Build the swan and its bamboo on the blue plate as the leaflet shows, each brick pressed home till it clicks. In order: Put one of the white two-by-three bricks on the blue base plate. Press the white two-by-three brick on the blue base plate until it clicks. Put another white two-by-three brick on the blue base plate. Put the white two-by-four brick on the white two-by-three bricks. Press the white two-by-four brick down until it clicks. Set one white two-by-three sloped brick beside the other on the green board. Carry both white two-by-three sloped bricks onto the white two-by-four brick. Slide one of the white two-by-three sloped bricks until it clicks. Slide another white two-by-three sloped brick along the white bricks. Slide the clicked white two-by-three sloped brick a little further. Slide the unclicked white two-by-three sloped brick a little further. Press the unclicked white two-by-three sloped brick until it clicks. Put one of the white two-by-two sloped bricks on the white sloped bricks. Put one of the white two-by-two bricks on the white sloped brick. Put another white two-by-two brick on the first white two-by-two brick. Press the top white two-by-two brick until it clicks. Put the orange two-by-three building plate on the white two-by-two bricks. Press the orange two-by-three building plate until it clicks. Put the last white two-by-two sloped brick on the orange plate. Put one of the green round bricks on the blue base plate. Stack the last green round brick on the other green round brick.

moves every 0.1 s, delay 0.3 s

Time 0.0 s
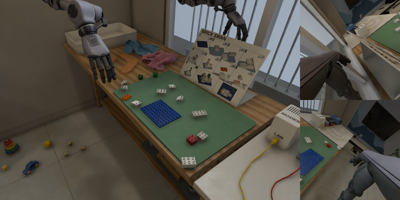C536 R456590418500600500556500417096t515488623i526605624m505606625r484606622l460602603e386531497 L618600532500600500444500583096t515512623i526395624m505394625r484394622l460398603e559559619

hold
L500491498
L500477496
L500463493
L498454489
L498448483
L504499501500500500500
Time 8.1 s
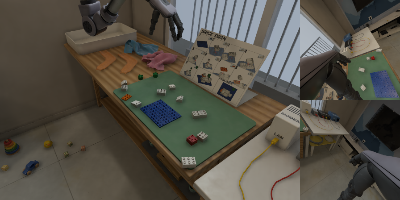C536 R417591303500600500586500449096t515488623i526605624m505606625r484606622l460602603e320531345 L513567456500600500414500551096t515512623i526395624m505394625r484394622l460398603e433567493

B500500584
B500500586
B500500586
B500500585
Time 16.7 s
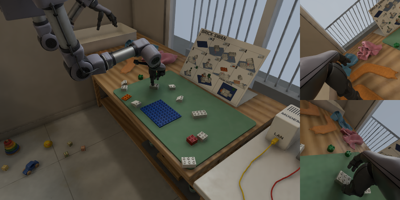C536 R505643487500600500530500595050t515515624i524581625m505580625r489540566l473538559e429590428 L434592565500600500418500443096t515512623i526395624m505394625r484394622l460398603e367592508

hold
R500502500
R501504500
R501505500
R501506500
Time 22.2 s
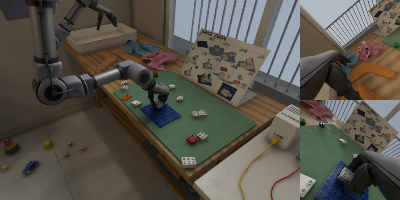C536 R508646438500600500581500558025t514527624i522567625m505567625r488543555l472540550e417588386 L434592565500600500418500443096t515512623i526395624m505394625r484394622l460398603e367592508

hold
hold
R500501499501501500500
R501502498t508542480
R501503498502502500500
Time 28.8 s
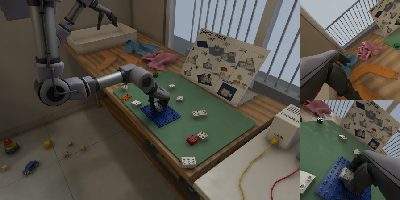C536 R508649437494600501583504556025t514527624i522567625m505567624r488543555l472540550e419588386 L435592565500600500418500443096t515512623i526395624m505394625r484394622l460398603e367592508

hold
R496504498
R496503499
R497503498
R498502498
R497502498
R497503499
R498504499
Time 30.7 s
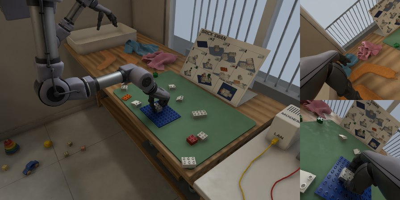C536 R507649437494600501583505556025t514527624i522567625m505567624r488543555l472540550e419589386 L434592565500600500418500443096t515512623i526395624m505394625r484394622l460398603e367592508

R498503500
R499502501
R500502502
R499501503
R501500503
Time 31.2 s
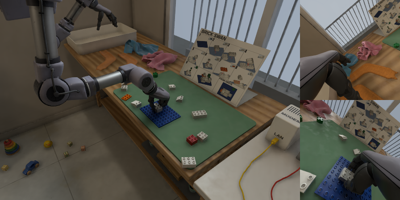C536 R507649437494600501583505556025t514527624i522566625m505567624r488543555l472540550e419589386 L434592565500600500418500443096t515512623i526395624m505394625r484394622l460398603e367592508

R502501503
hold
R503499501
R502500500
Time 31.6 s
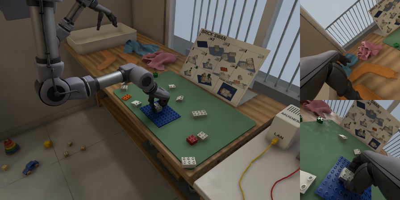C536 R507649437493600500583506556025t514526624i522566625m505567624r488543555l472540550e420589386 L434592565500600500418500443096t515512623i526395624m505394625r484394622l460398603e367592508

R500501500
R499502499
R499503500
hold
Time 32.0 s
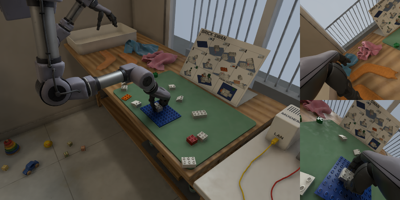C536 R508649437493600501583505556025t514527624i522566625m505567624r488543555l472540550e420589386 L434592565500600500418500443096t515512623i526395624m505394625r484394622l460398603e367592508

R500504499
R500503498
R500502497
R500502498
R499502499
R499503499
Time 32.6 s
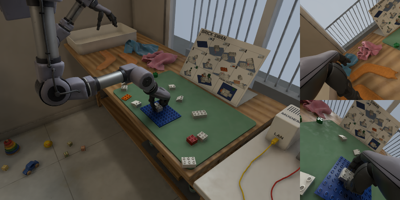C536 R508649437493600501583505556025t514526624i522566625m505567624r488543555l472540550e420589386 L434592565500600500418500443096t515512623i526395624m505394625r484394622l460398603e367592508

hold
R499504499
R499503498
R499502496
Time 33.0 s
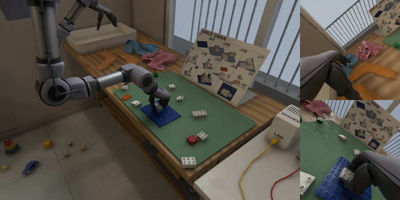C536 R508649437494600501583505556025t514526624i522566625m505567624r488543555l472540550e420589386 L434592565500600500418500443096t515512623i526395624m505394625r484394622l460398603e367592508

R499502495
hold
R499500495t506543479m500479490
R499501498
R499503500
hold
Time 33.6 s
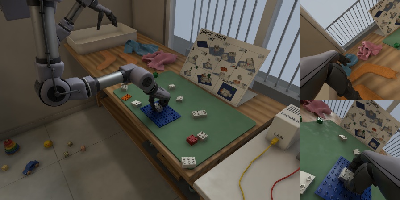C536 R508649437493600501583505556025t514527624i522566625m505567624r488543555l472540550e420588385 L434592565500600500418500443096t515512623i526395624m505394625r484394622l460398603e367592508

R499504501
hold
R499502501
R498501502
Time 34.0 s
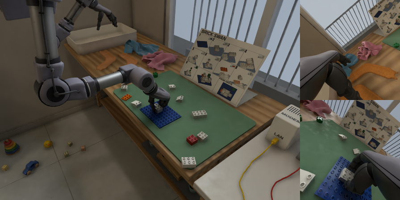C536 R508649436494600501583505556025t513526624i522566625m505566624r488543555l472540550e420588385 L434592565500600500418500443096t515512623i526395624m505394625r484394622l460398603e367592508

hold
R497500503
R497500503
R498502503
R500502501
R500503501
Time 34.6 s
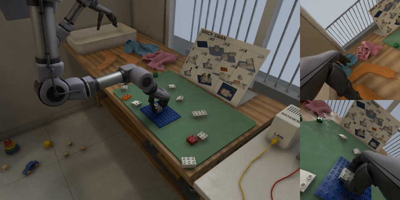C536 R507649437493600500583505556025t513526624i522566625m505567624r488543555l472540550e419589386 L434592565500600500418500443096t515512623i526395624m505394625r484394622l460398603e367592508

R500504500t508543479m500480491
hold
R499504500
R499503499
hold
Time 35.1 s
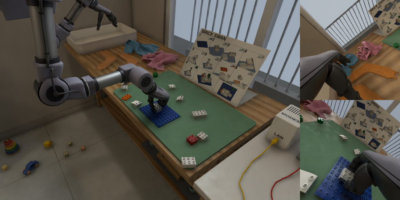C536 R507649437493600501583505556025t513526624i522566625m505566624r488543555l472540550e419589386 L434592565500600500418500443096t515512623i526395624m505394625r484394622l460398603e367592508

R500502500
R500501500
R499502500
hold
R499503499
hold
R499504500
R501503500
R500502500
R499502500
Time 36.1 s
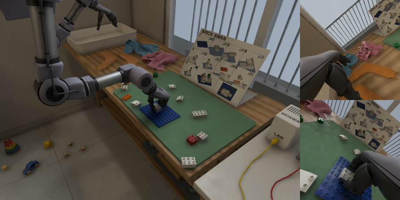C536 R507649437493600501583505556025t513526624i522566625m505566624r488543555l472540550e419589386 L434592565500600500418500443096t515512623i526395624m505394625r484394622l460398603e367592508

hold
R498503500
hold
R499504500
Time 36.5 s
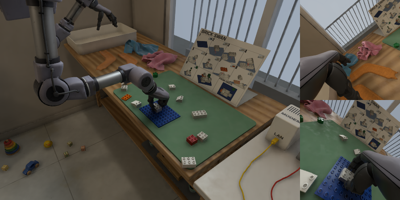C536 R507649437493600501583505556025t513526624i522566625m505566624r488543555l472540550e419589386 L434592565500600500418500443096t515512623i526395624m505394625r484394622l460398603e367592508

R500503501
R501502502
R502502502
R504501502
R501501502
R499501501
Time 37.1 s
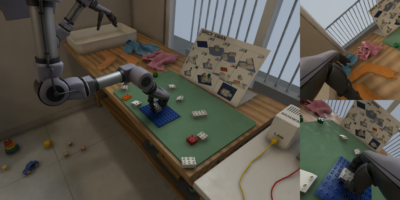C536 R507649437493600500583505556025t513526624i522565625m505566624r488543555l472540550e419589387 L434592565500600500418500443096t515512623i526395624m505394625r484394622l460398603e367592508

hold
R499502501t509544478
R499503500
R499503501
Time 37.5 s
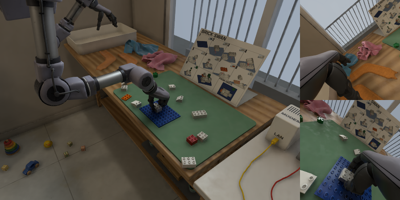C536 R507649437493600500583505556025t513526624i522565625m505566624r488543555l472540550e419589387 L434592565500600500418500443096t515512623i526395624m505394625r484394622l460398603e367592508

R501503501
R502502501
R503502501
R500502501
R499502500
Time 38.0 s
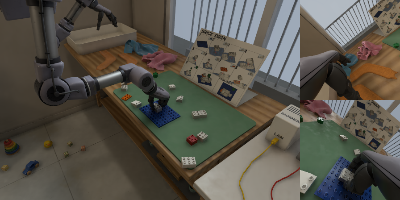C536 R507649437493600501583505556025t513525624i522565624m505566624r488543555l472540550e420589386 L434592565500600500418500443096t515512623i526395624m505394625r484394622l460398603e367592508

hold
hold
hold
R501502500
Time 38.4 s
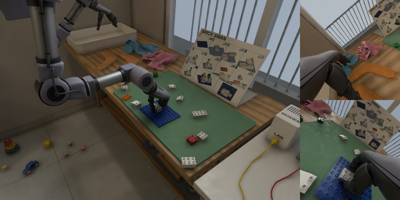C536 R507649437493600501583505556025t514525624i522565624m505565624r488543555l472540550e420589386 L434592565500600500418500443096t515512623i526395624m505394625r484394622l460398603e367592508

R502501500
R504501499
R505501499
R503500499
R500500499
R498501500
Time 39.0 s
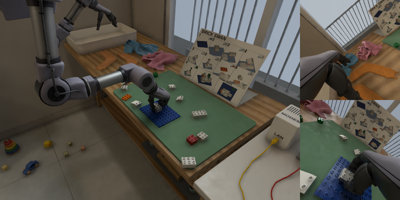C536 R508649437493600501583506556025t514525624i522565624m505565624r488543555l472540550e421589386 L434592565500600500418500443096t515512623i526395624m505394625r484394622l460398603e367592508

R498502500
R499503500
R499504500
R500504499
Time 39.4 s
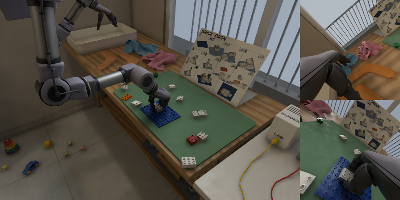C536 R508649437493600501583505556025t514525624i522565625m505565624r488543555l472540550e420589386 L434592565500600500418500443096t515512623i526395624m505394625r484394622l460398603e367592508

R501503499
R502502497
R500502498
R499502499
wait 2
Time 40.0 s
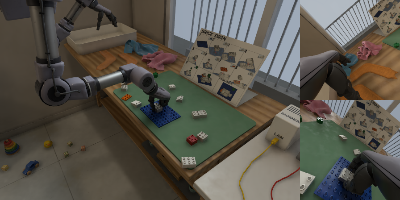C536 R508649437493600501583505556025t514525624i522565625m505565624r488543555l472540550e420589386 L434592565500600500418500443096t515512623i526395624m505394625r484394622l460398603e367592508

R499503499
R499505499
R499508499
R499510499t507544479
R498511499
R498512498
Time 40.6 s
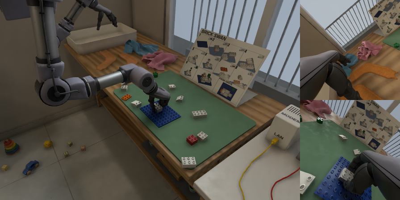C536 R508649437494600501583505556025t514525624i522565624m505565624r488543555l472540550e420589386 L434592565500600500418500443096t515512623i526395624m505394625r484394622l460398603e367592508

hold
hold
R498511498
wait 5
R500500500500500500500
hold
hold
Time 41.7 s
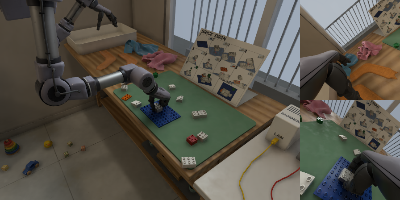C536 R508649437494600501583505556025t514524624i522564624m505564623r488543555l472540550e420589386 L434592565500600500418500443096t515512623i526395624m505394625r484394622l460398603e367592508

hold
R500500500
hold
hold
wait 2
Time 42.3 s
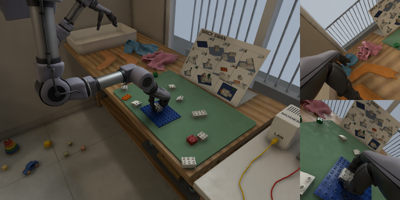C536 R508649437494600501583505556025t514525624i522565625m505565624r488543555l472540550e420589386 L434592565500600500418500443096t515512623i526395624m505394625r484394622l460398603e367592508

Rt503524493i499489497m500490497
Rt500501500i500499500m500499500
Rt500499500i500501500m500501500
hold
Rt500500499i500501500m500501500
Ri500501500m500501500
Rt500496499i501506500m500505500r500500501
Rt501495500i501510500m500509500r500498505l500499504
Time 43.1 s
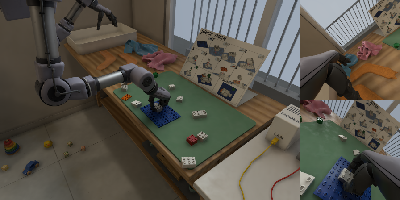C536 R508649437494600501583505556030t514522624i522566625m505567624r488543555l472540550e420589386 L434592565500600500418500443096t515512623i526395624m505394625r484394622l460398603e367592508

Rt501496501i501511501m500511501r500497506l501498506
Rt501500501i501509501m500510501r500498507l501498506
Ri500501501m500508502r500499506l500499505
Ri500496500r500500504
Rt500501500m500498501l500500502
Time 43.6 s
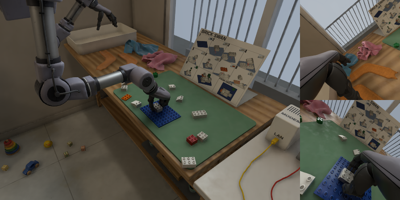C536 R508649437494600501583505556043t515517624i523577625m505574624r489540561l473538555e420589386 L434592565500600500418500443096t515512623i526395624m505394625r484394622l460398603e367592508

Rt500501500m500497501r500500501
hold
R499503500m500498500l500500501
R498509498499500498500
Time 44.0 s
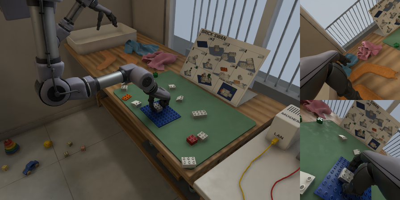C536 R508649437494600501583505556042t515519625i523574625m505578625r489540565l473538559e420589386 L434592565500600500418500443096t515512623i526395624m505394625r484394622l460398603e367592508

R497511498499500497500m500499500
R496509497498500497500
R496509496499500497500
Rt501505499i500497499m500497499r500500499l500500499
